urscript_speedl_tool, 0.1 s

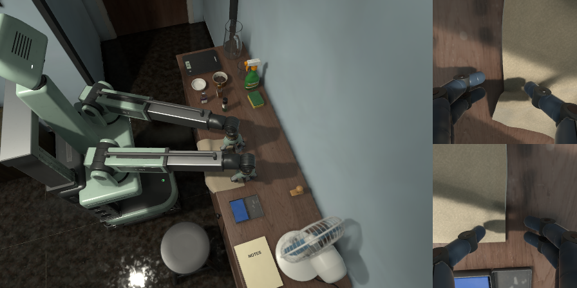R 129 1303 459, 1 100 5, 96 -3 28, 50, tips 0 -34 145, 12 33 146, -12 33 146. L 82 1300 616, 7 100 -3, -96 6 -27, 51, tips 0 34 146, 12 -33 146, -12 -33 146. Camera 2134, 0 89 45, 100 0 0

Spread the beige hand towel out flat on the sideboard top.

speedl(in_tool([-0.006, -0.009, 0.035, 0.00, 0.00, 0.00]), a=5) # right
rq_move(154) # right
set_thumb([0.000, 0.000, 0.000]) # right
set_index([0.000, 0.000, 0.000]) # right
set_middle([0.000, 0.000, 0.000]) # right
speedl(in_tool([0.001, 0.010, 0.027, 0.00, 0.00, 0.00]), a=5) # left
rq_move(152) # left
set_thumb([0.000, 0.000, 0.000]) # left
set_index([0.000, 0.000, 0.000]) # left
set_middle([0.000, 0.000, 0.000]) # left
